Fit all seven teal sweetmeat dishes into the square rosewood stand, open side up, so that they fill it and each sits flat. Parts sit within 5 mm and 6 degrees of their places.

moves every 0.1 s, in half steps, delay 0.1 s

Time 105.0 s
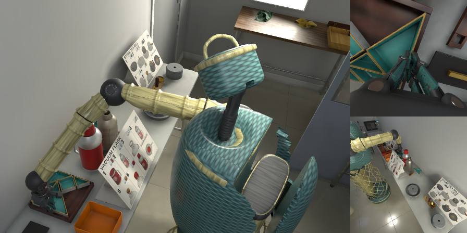C543 R384832434501600503468504405003e456704497

hold
R500500500500500500514
R500500500500500500508
hold
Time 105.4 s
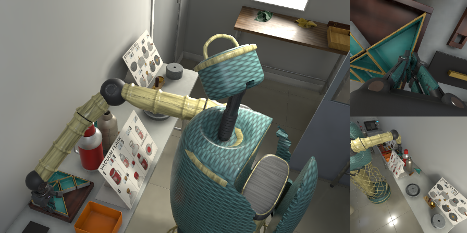C543 R384832434501600503468504405014e456704497

hold
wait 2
R500500500500500500486
hold
hold
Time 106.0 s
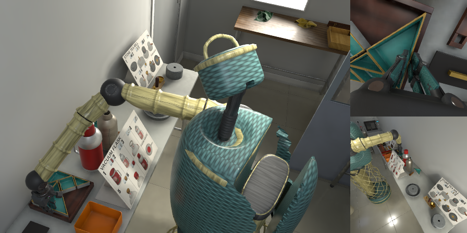C543 R384832434501600503468504405003e456705497

hold
R501500501
R503500503
R503500506
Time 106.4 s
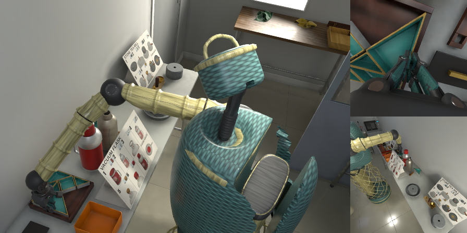C543 R384832434501600503468503405003e456704497

hold
R500500500
R498500496
hold
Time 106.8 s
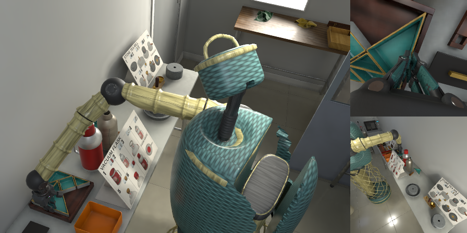C543 R384832434501600503468504405003e456704497

hold
R500500497
hold
hold
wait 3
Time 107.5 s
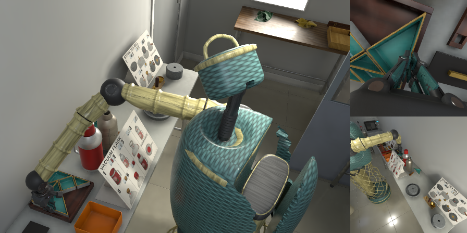C543 R384832434501600503468504405003e456704497

R501500499
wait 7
R500500500500500500514
R500500500500500500508
hold
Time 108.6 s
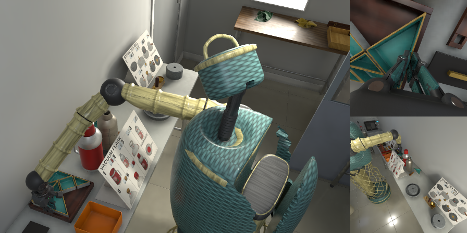C543 R384832434501600503468504405018e456704497

hold
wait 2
R500492500
R500480500
R502454504
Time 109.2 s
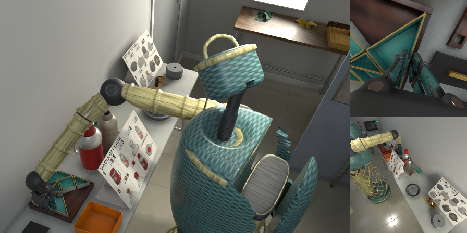C543 R384831434501600503469504405014e456703497

R503428514500498500504e511448526
R507406536500492500500e519434547
R513400560499484499500e529430567
R514398586499478499500e539430585
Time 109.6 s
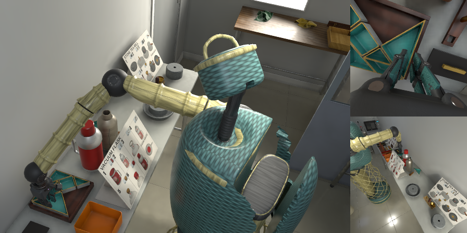C543 R385815439500600504473504404018e461689506

R515398603499472499500e550430594
R517398612499468499500e557436598
R520396615499468499500e564440599
R521398617500468497500e568448595
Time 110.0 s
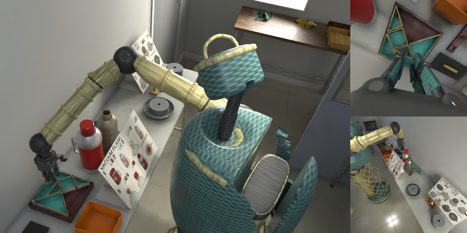C543 R388793461499600502493502400018e473674527

R521396619501466499500e574452591
R520400621501466499500e576458586
R520402621500468497500e576464580
R521408619500468497500e576470574
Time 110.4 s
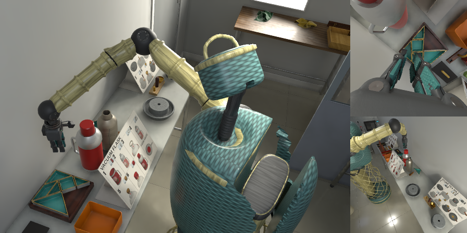C543 R393771486499600502518503402018e489665545

R522418618499466499500e575476569
R524444616499466499500e568494565
R524474616501468499500e561510561
R525500618501468499500e555522558
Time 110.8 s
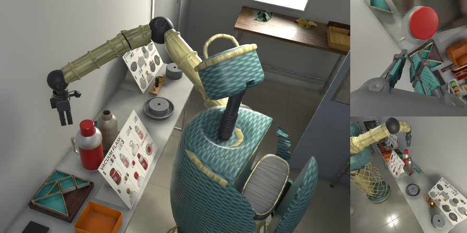C543 R398756511499600501541501409018e505663560

R527518613500468497500e552530556
R529544613501468499500e549538553
R533570612500468500500e546550553
R538588610500468500500e545560552
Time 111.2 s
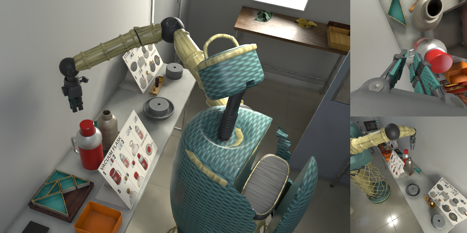C543 R405762536499600501562501421018e516671572

R540598610500468500500e543562548
R545600606500468500500e549560544
R552602604500468500500e549560542
R555602597500468500500e551560539
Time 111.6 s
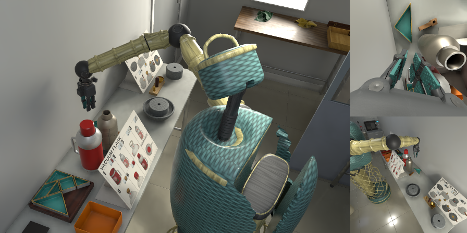C543 R414784559500600500579500439018e526685582

R557600589503468500500e544558532
R549600571503472500500e532556524
R536598549500476500500e521554516
R520596526500484500500e500550506
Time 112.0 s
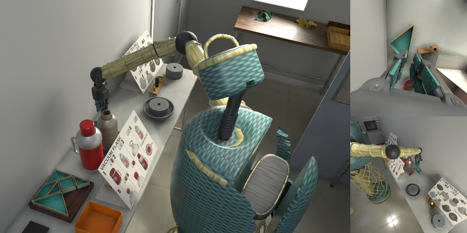C543 R425806577500600500591500458018e533697587

R509598511501492501500e487552499
R500590500501496501500e478548494
R499574499e477542493
R497548497e486528495
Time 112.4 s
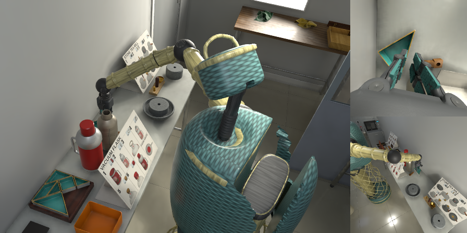C543 R427826580500600500593500464018e530708586

R500524497e494514497
Re499504501
hold
hold
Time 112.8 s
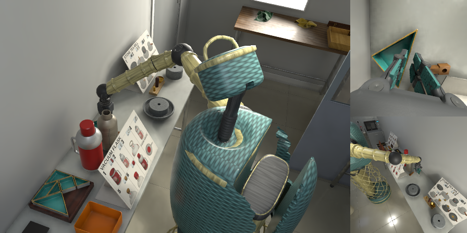C543 R427831580500600500593500464018e529709586

R500504497
hold
hold
R499496499
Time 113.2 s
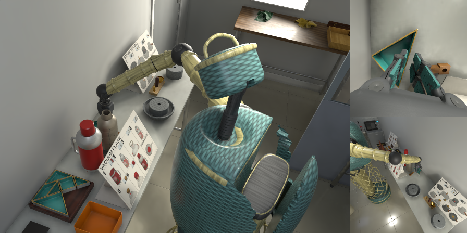C543 R427831580500600500593500464018e529710586

hold
hold
hold
R500506500
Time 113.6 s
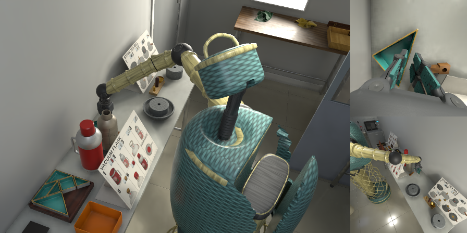C543 R427831579500600500593500464018e529710586

R500514500
R499522499
R499526499
R500524497
